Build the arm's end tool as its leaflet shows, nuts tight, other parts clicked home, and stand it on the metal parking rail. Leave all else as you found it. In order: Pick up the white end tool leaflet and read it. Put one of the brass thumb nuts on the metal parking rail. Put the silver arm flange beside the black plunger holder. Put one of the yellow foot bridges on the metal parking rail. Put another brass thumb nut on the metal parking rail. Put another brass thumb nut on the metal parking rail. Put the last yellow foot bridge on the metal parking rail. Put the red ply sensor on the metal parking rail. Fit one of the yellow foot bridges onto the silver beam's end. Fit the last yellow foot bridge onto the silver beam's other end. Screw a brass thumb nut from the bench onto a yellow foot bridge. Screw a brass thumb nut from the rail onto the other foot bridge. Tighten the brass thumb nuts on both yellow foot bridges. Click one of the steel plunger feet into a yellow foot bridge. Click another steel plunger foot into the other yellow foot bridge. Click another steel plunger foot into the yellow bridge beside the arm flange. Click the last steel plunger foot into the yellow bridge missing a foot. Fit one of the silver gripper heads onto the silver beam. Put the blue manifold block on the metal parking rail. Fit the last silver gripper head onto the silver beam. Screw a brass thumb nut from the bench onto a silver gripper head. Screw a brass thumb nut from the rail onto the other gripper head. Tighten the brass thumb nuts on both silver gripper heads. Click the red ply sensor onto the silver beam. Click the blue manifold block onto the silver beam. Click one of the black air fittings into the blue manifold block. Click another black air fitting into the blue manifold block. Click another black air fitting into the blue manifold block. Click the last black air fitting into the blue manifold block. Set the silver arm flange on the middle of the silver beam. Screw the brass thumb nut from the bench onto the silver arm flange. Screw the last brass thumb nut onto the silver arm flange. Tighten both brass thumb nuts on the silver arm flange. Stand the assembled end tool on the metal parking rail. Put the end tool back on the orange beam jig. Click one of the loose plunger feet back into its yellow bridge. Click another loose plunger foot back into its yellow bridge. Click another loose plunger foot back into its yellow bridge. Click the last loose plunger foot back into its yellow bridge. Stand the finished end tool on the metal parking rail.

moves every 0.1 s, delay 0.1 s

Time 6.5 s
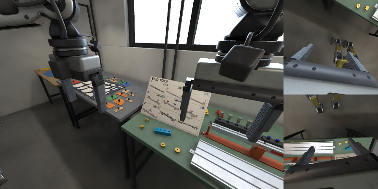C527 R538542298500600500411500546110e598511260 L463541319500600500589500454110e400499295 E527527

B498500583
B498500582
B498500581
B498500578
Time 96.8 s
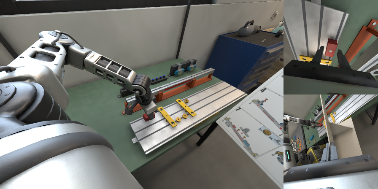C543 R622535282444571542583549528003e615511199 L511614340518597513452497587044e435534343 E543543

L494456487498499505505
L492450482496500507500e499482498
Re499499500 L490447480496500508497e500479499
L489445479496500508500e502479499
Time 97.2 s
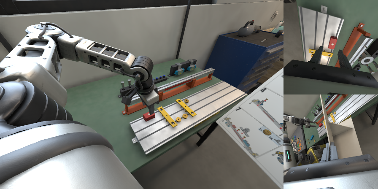C543 R622534282444571542583549528003e615511200 L508595334512599510451497587049e432528342 E543543

L490446478496500507500
L491449479496500507500
L492458483496500507500
L494471489497500505500
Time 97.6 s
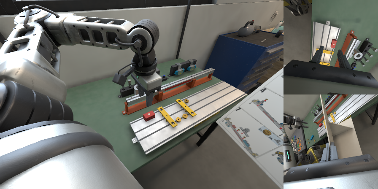C543 R622535282444571542583549528003e615511199 L504573325502600505452497588046e433520341 E543543

L497483494498500503500
L499493497
hold
hold
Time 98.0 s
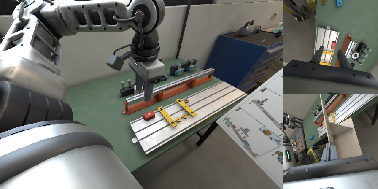C543 R622535282444571542583549528003e615511199 L502564322497600502452497588046e435516341 E543543

hold
E493501
E470502
E437504
E403505
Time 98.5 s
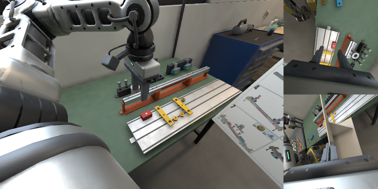C543 R619535289441571538581549533003e617511207 L497564322497600502447497585046e429516337 E539543

E379507
E369507
E375507
E397506
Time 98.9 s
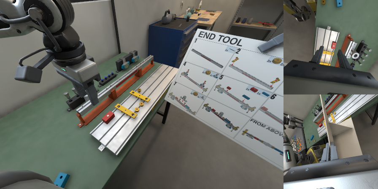C545 R578534339430571505555549568003e616510266 L456564309497600500413497549046e388516290 E511545

E431504
hold
hold
hold
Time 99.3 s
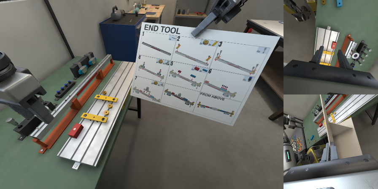C546 R544534357432571484532549581003e602510298 L436563293497600499402497521046e377516254 E494546

hold
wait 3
B500500502
B500500506
B500500513
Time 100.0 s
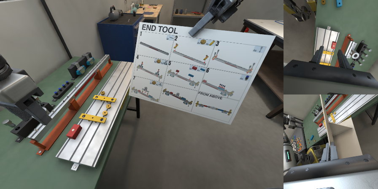C546 R543534358432571484532549581003e602510299 L435563292497600499402497520046e377516253 E493546

B500500519
B500500525
R499499500 B500500531
B500500537
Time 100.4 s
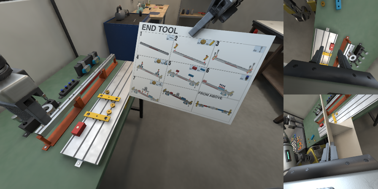C546 R543534358432571484532549581003e602510299 L435563292497600499402497520046e377516253 E493546

L499500499 B500500543
B500500548
B500500553
B500500557
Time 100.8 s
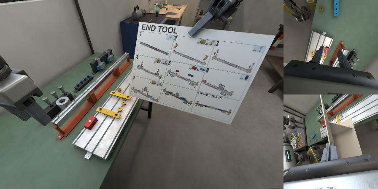C546 R543534358432571484532549581003e601510299 L435563292497600499402497520046e377516252 E493546

B500500562
R499499500 B500500566
B500500570
B500500574
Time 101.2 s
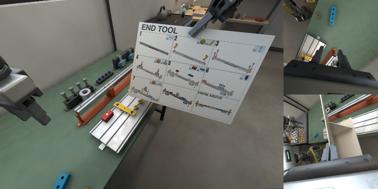C546 R543534358432571484532549581003e601510299 L435563292497600499402497520046e377516252 E493546

L499500500500499500500 B500500577
B500500580
B500500582
L500500499 B500500583
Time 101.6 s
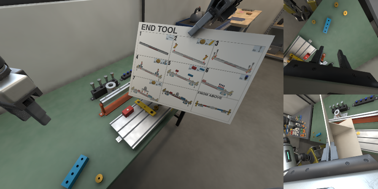C546 R543534358432571484532549581003e601510299 L435563292497600499402497519046e377516252 E493546

B500500585
B500500586
B500500586
B500500586
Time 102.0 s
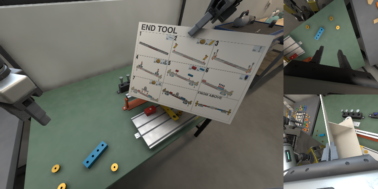C546 R543534358432571484532549581003e601510299 L435563292497600499402497519046e377516252 E493546

B500500586
B500500586
B500500584
B500500582
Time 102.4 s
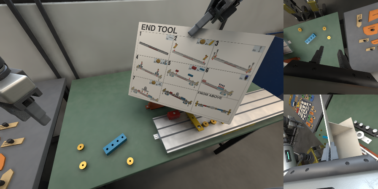C546 R543534358432571484532549581003e601510299 L435563292497600499402497519046e377516252 E493546

B500500580
B500500578
B500500574
B500500571
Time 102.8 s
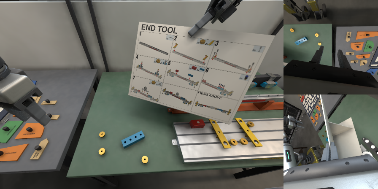C546 R543534358432571484532549581003e601510299 L435563292497600499402497519046e377516252 E493546

B500500567
B500500563
B500500559
L501500500 B500500554
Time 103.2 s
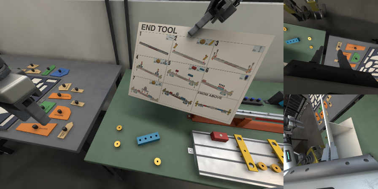C546 R543534358432571484532549581003e601510299 L435563292497600499402497519046e377516252 E493546

B500500549
B500500544
R501499499 B500500539
B500500532
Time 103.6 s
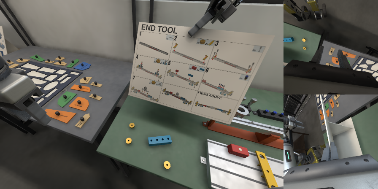C546 R543534358432571484532549581003e601510299 L435563292497600499402497519046e377516252 E493546

B500500526
B500500521
R501500500 L500500501500501500500 B500500515
B500500508
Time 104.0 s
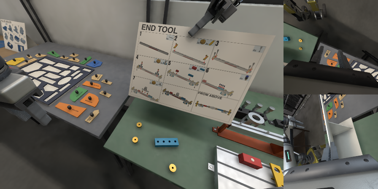C546 R543534358432571484532549581003e601510299 L435563292497600499402497519046e377516252 E493546

hold
R501499499
R501499499
hold
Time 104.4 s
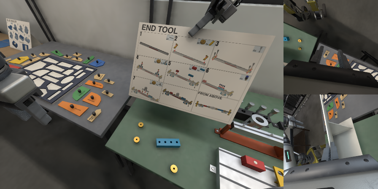C546 R543534358432571484532549581003e602510299 L435563292497600499402497520046e377516253 E493546

hold
R498503500
R497508501
R496518501499499500500
R496527501
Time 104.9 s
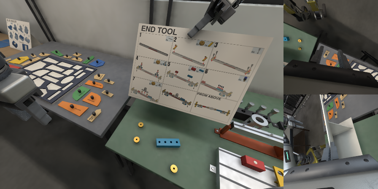C546 R543535358432571484532549581003e602511299 L435563292497600499402497520046e377516253 E493546

R497533500499499500500
R499537500
R500538499
R500537499
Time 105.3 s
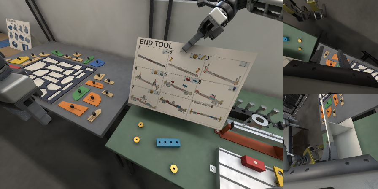C546 R541550358432571483531549582003e603516300 L435563292497600499402497520046e377516253 E493546

R501531500
R500525500e500507501
R500517500e500501499
R500510499e500502500
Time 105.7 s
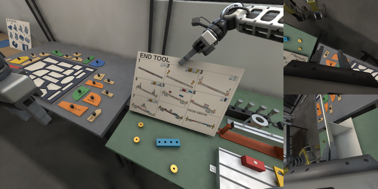C546 R541564358432571483531549582003e604522300 L435563292497600499402497520046e377516253 E493546

R500505500
R500503499
R500502499
hold
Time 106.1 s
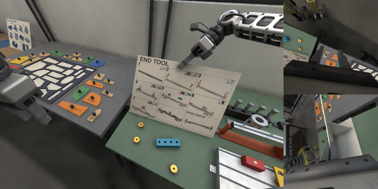C546 R541567358432571482531549581003e604523301 L435564292497600499402497520046e377516253 E493546

hold
R500501500501500499540
R500501500501500499540
R500500500500500500523
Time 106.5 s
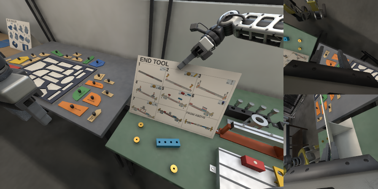C546 R541567358432571483531549582020e604523300 L435564292497600499402497520046e377516253 E493546

hold
R501500500
R504496501
R509491502
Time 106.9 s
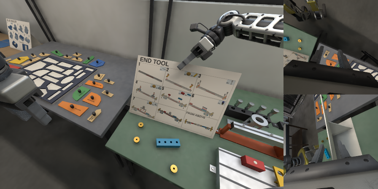C546 R541567358432571482531549582043e604523300 L435564292497600499402497520046e377516253 E493546

R515483504501500499500
R520476502501500498500
R518472493502499493500
R514474480503498488505
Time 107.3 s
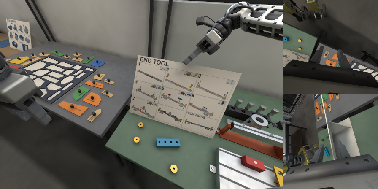C546 R547561359433573483531548582043e605520299 L435564292497600499402497520046e377516253 E493546

R507481463505497481500
R503490449506497477500e520480470
R501498440507497475500e519483469
R500501437507497474500
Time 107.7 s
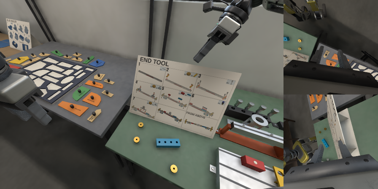C546 R551552345454588487539533586048e612512290 L435564292497600499402497520046e377516253 E493546

R500502438507497475500
R500502443507497477503
R501501457505497482500
R501500472503498488494
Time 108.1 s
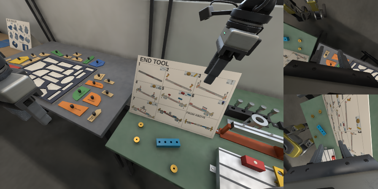C546 R551553319489599497543507590051e617508281 L435563292497600499402497520046e377516253 E493546

R500501486501499494500
hold
hold
hold
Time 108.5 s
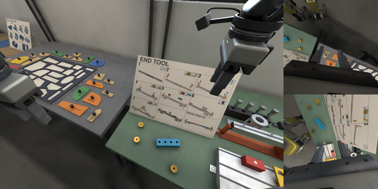C546 R551553311500600501542499591045e616506280 L435563292497600499402497520046e377516253 E493546

hold
hold
B500500503
B499500510
B498500522
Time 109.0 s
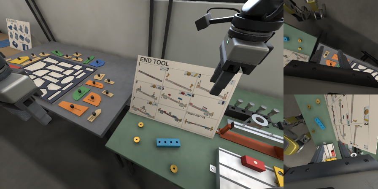C546 R551553311500600500541500591045e616506281 L435563292497600499402497520046e377516252 E493546

R499499500 B496500535
L499500499 B495500546
Re499496499 B494500555
B494499563
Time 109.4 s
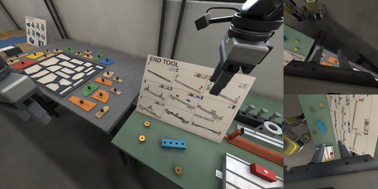C546 R551553312500600500541500591045e616506280 L435563292497600499402497520046e377516252 E493546

R499500500 B493499570
B492499575
B492500578
R500500500 B492500579
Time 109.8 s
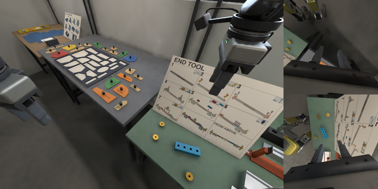C546 R551553312500600500541500591045e616505280 L435564292497600499402497520046e377516252 E493546

B492500578
L500500500 B492499575
B493499571
B493499565
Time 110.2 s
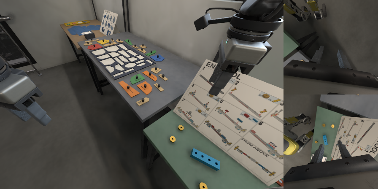C546 R551553312500600500541500591045e616505280 L435564292497600500402497520046e377516252 E493546

B494500557
B495500547
B496500537
R501500500 L501500501 B497500526
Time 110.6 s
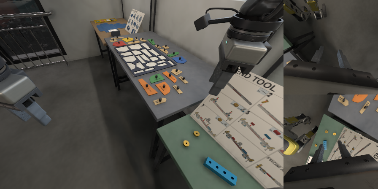C546 R551553312500600500541500591045e616505280 L435564292497600500402497520046e377516252 E493546

B499500514
R501500499 B498500504
B493500500
B485500499
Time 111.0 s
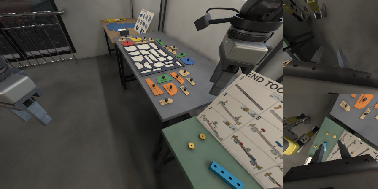C546 R551553311500600500541500591045e616505280 L435564292497600500402497520046e377516252 E493546

B477500500
B469500500
B462500501
B455500501
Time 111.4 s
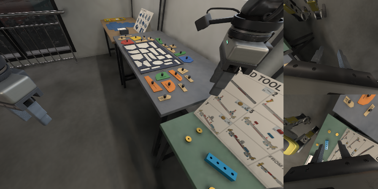C546 R551553311500600500541500591045e616505280 L435564292497600499402497520046e377516252 E493546

B449500500
B444500500
B439500500
B435500501
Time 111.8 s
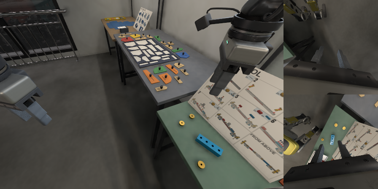C546 R551553311500600500541500591045e616505280 L435564292497600499402497520046e377516252 E493546

B432500501
B430500501
B429500500
B428500500
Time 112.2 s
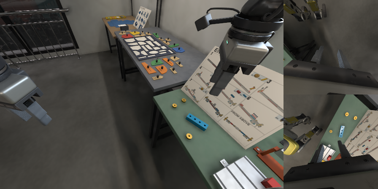C546 R551553311500600500541500591045e616505280 L435564292497600499402497520046e377516253 E493546

B428500500
B429500501
B431500501
R500500501 B435500501
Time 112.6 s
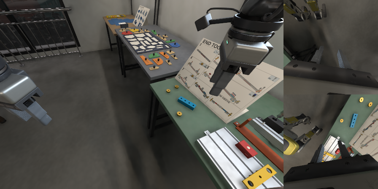C546 R551553311500600500541500591045e616505280 L435564292497600500402497520046e377516253 E493546

B439500500
B443500500
B448500500
B454500500
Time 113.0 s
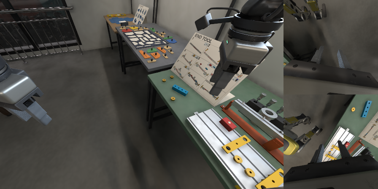C546 R551553312500600500541500591045e616505280 L435564292497600500402497520046e377516253 E493546

B461500500
B468500501
B475500501
B483500500
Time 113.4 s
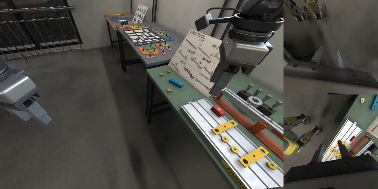C546 R551553312500600500541500591045e616505280 L435564292497600500402497520046e377516253 E493546

B491500500
B498500498
B503500493
B506500485
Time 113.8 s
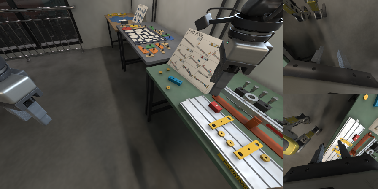C546 R551553312500600500541500591045e616505280 L435564292497600500402497520046e377516253 E493546

B509500477
R501500500 L501500501 B512499469
B515499462
B517499455
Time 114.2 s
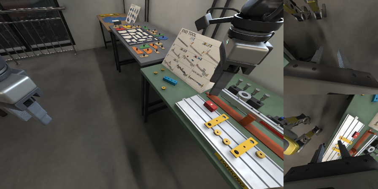C546 R551553312500600500542500591045e616505280 L435564292497600500402497520046e377516253 E493546

B520499449
B523499443
B525499437
R501501500 B526499431
